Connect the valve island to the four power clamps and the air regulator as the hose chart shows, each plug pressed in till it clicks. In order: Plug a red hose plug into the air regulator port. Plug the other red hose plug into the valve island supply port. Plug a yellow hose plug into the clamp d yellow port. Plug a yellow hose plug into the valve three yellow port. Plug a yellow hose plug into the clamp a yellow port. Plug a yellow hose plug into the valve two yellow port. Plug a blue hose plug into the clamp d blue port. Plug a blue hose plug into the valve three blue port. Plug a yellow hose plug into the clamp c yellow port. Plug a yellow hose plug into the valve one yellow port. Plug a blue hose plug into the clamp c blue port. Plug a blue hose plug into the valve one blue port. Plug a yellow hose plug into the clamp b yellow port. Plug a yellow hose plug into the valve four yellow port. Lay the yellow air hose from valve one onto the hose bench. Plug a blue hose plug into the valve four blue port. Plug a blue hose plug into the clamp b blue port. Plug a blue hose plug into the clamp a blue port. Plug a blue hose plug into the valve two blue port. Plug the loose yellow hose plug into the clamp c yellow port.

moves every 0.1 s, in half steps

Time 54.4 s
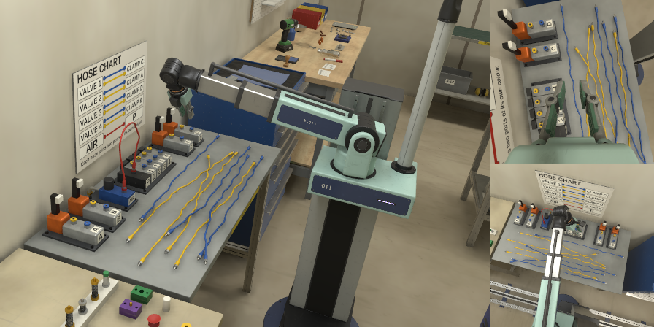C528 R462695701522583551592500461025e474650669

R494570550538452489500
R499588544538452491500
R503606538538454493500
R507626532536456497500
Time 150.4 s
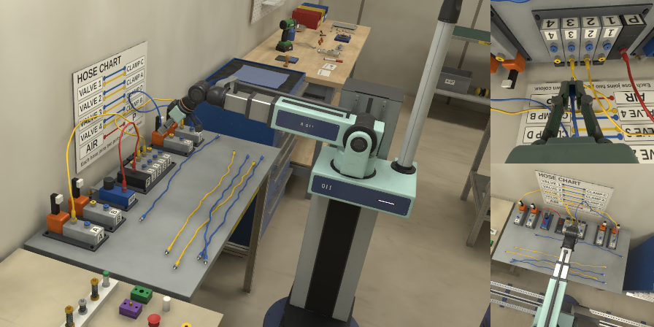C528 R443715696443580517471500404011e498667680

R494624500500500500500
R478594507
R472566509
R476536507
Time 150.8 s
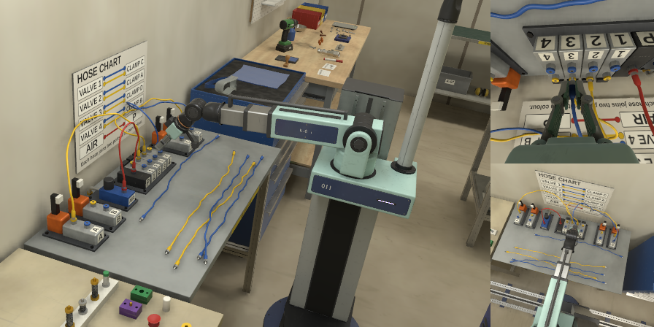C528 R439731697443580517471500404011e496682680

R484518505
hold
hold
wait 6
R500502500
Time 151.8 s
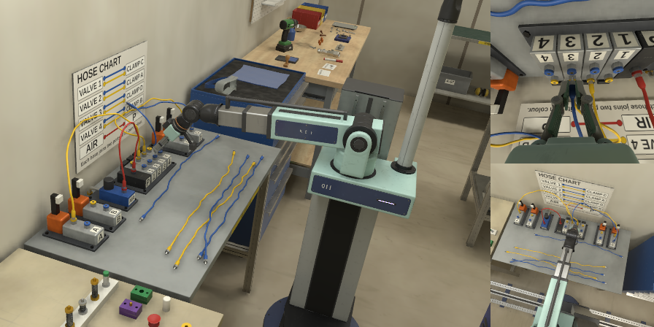C528 R438732698443580517471500404011e494684681

R500506500
R500512502
R500516502
R500520502
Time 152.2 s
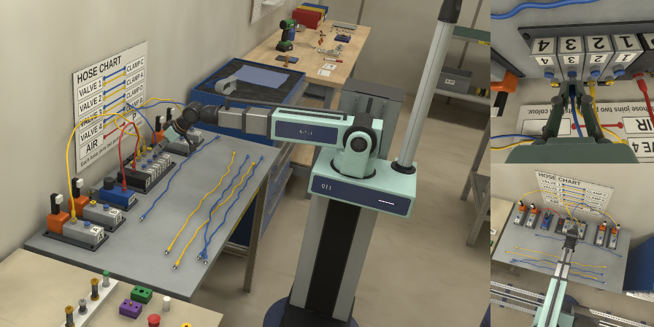C528 R438734698443580517471500404011e494685681

R500520500
R500516500
R498514500500500498500
hold
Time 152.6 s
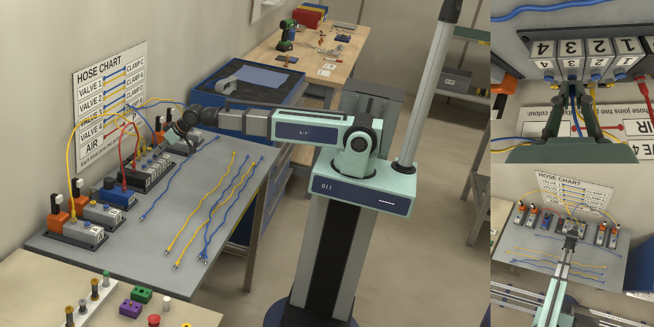C528 R438736698442580518471500404011e495687681

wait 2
R498512500
R498516500
R498522500498500496500
R498528500498500494500
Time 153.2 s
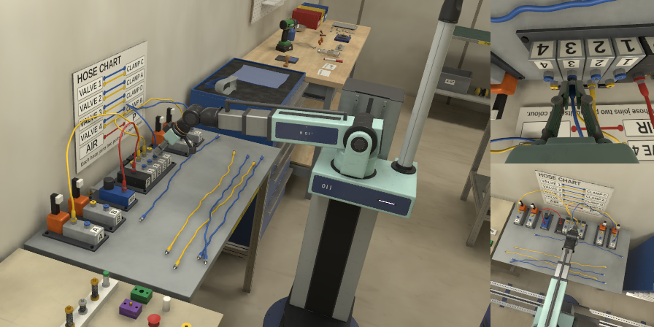C528 R438736698442580518471500404011e494688681

R498530502
R498526502
hold
hold
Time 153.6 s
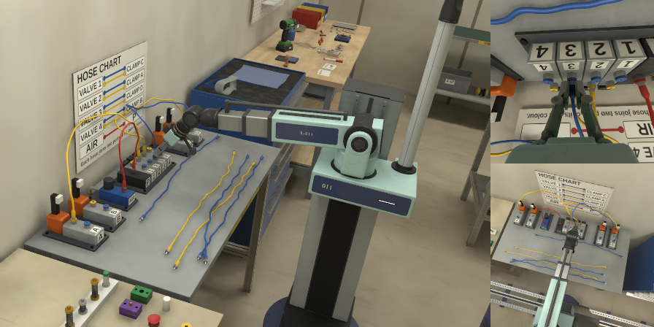C528 R438737698442580517471500404011e494689681

R498516500
R498508500500500496500
R498502500
R500498500500500498500
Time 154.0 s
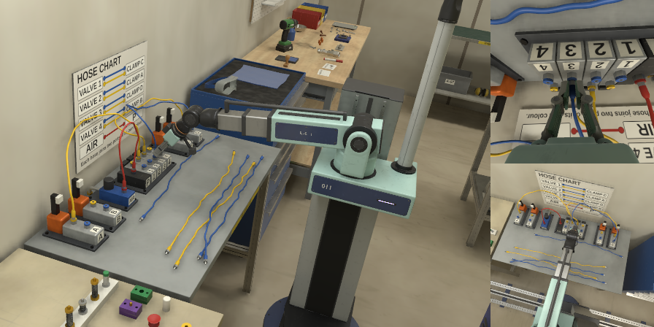C528 R438737698443580517471500404011e494688681

hold
hold
R500498500500500500515
hold
hold
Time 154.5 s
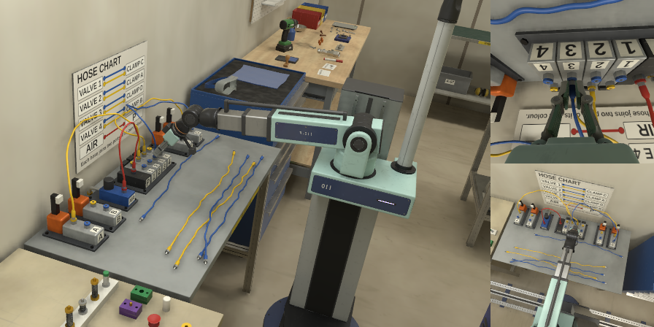C528 R438737698443580517471500404016e494688681

hold
hold
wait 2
R504494500
R510486498
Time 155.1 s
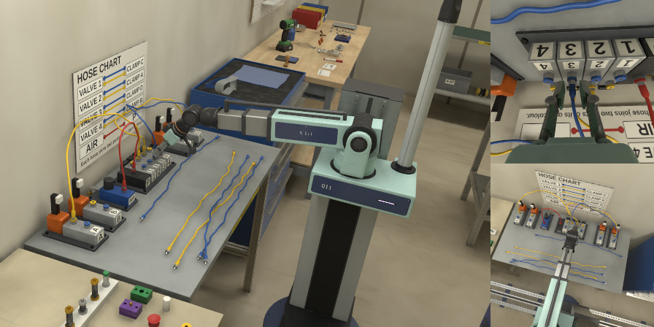C528 R438736698443580517471500404026e494688681

R528460493500496498500
R546434488498490492500
R568406486495482484500
R582392485495472476500
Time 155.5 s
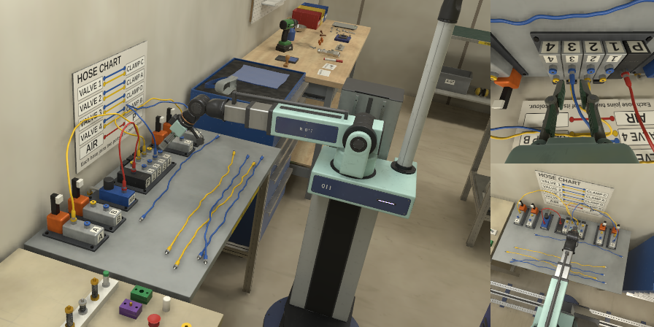C528 R446725696447584513477500403026e499679681

R588388489495464468500
R586392495497458464500
R582404501497456462500
R578414509499454460500
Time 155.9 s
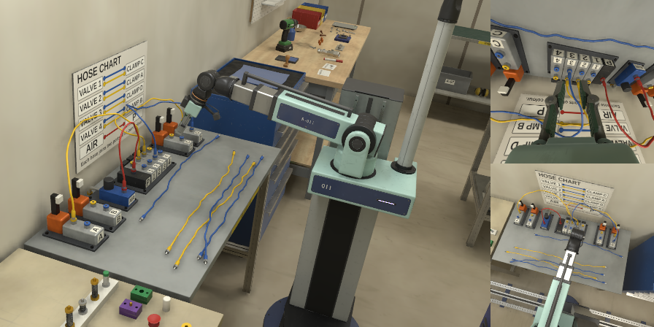C528 R460707695463593501500501400026e505660686

R573426516501454460500
R567436522505454460500
R561446528507454460500
R555452532511454460500
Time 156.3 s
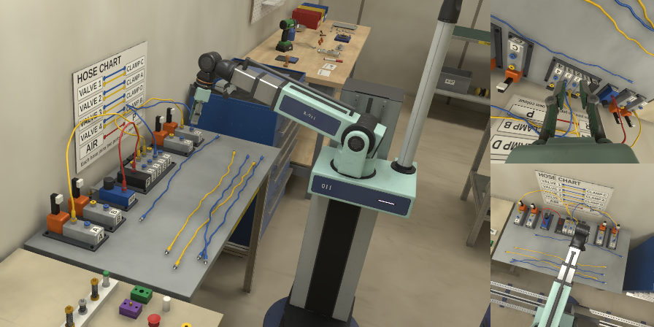C528 R471697699485599496526500404026e503647691

R547458538513456462500
R541466543515456461500
R534472545517456463500
R528478547521454463500
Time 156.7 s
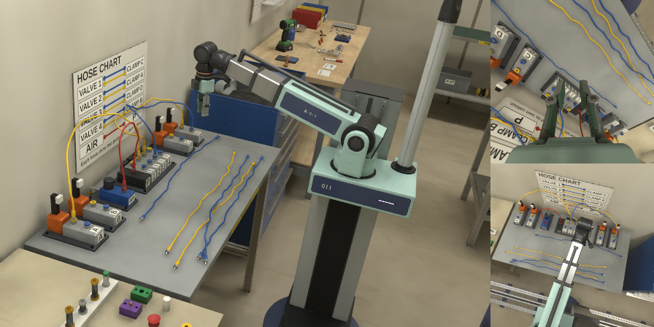C528 R478691705506600504550500413026e498641694

R520484547523454465500
R516490550525456467500
R514498550527456469500
R512504548527456471500
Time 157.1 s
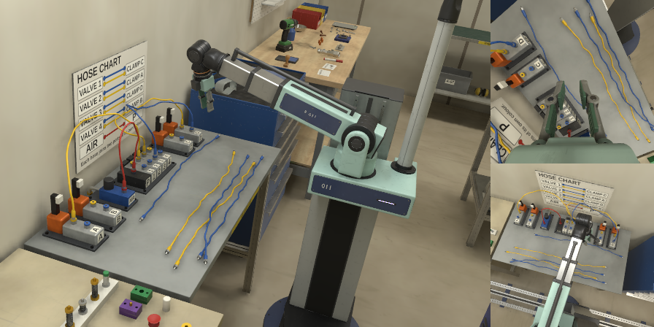C528 R481690714521596521571500429026e492640693

R510512548529456473500
R508520546531456475500
R509534544533454479500
R509544540535454481500
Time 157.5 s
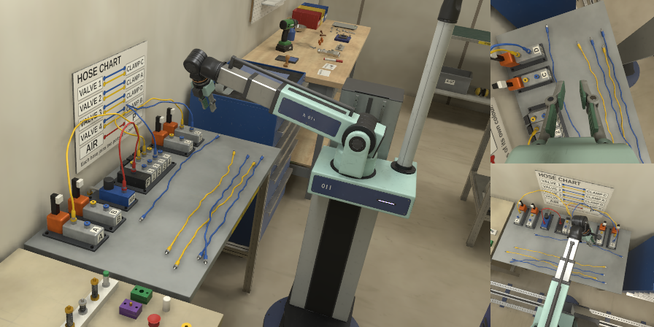C528 R483693721525587543586500450026e491647690

R513558538535454483500
R513570534538456485500
R517590529538456487500
R519608525538456491500
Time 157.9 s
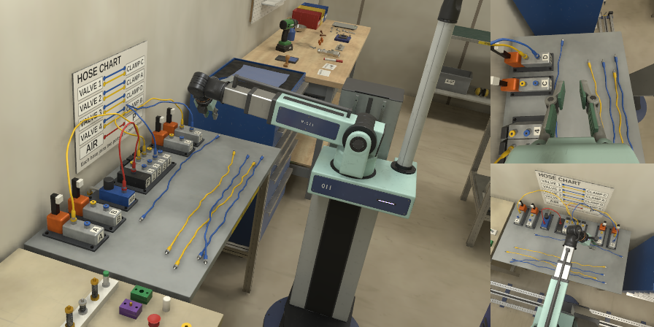C528 R485706727519573566596499473026e497663683

R519628521536458493500
R519638515532462497500
R514634510524472497500
R510622504516480499500
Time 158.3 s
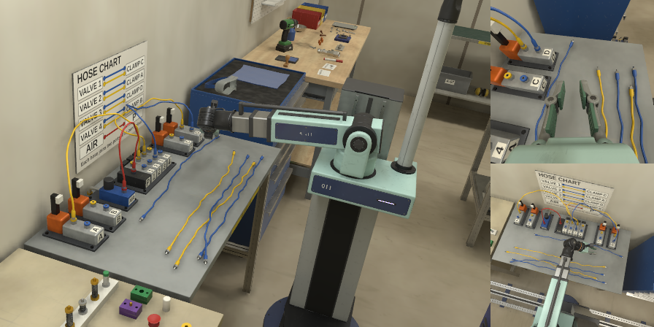C528 R488728730506559580600499493026e507687678

R506598502508488500500
R504574500
R502546500
R502526500
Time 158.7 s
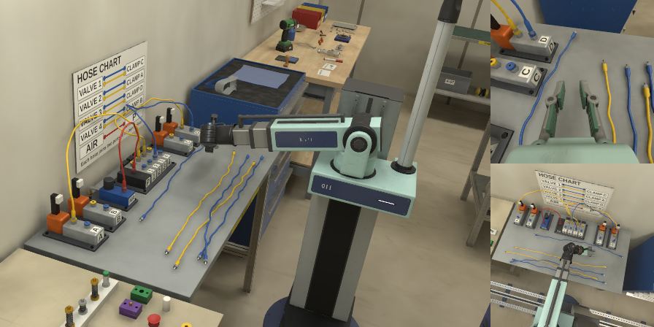C528 R488739730503557582600499497026e510700677

hold
hold
R500502500
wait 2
R506502506
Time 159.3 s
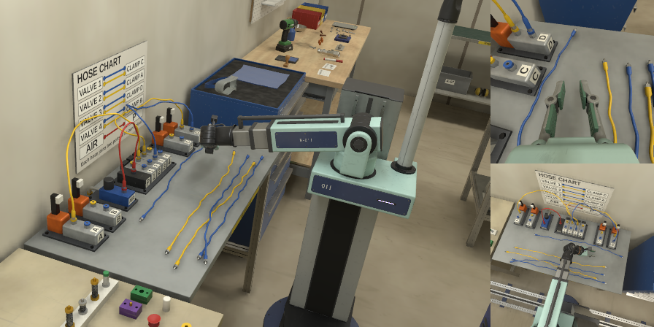C528 R488740730503558582600499497026e510701677

R516502513
R539504531
R560508548500502500500
R576514561500504500500
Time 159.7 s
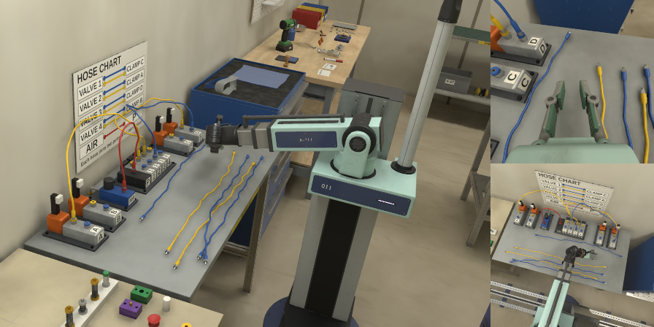C528 R495742735503558582600499496026e515702680

R580518567500504502500
R578524567500504500500
R574532564500504500500
R560540556502504500500
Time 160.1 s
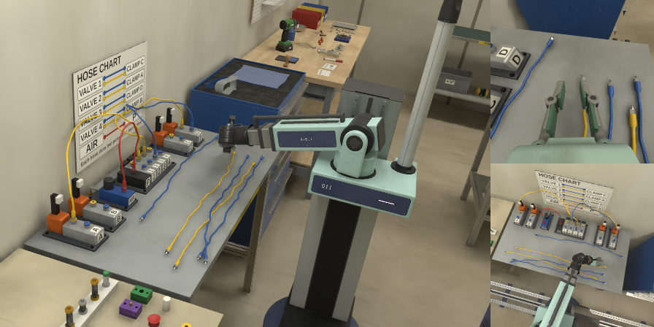C528 R508746747505558582600500494026e525705689

R546546545
R527544529
R515538518
R506526508
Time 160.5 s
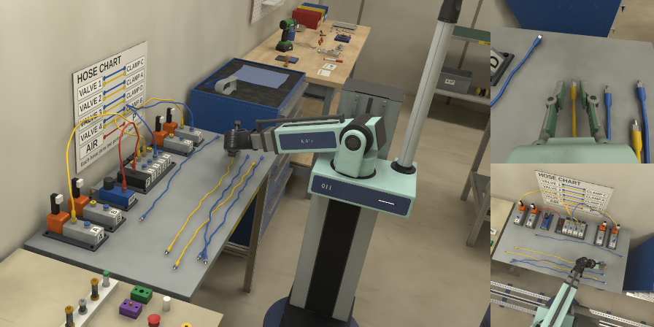C528 R513753752506557582600500493026e530711694

R502516502
R500508500
hold
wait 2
R500500500498500500474
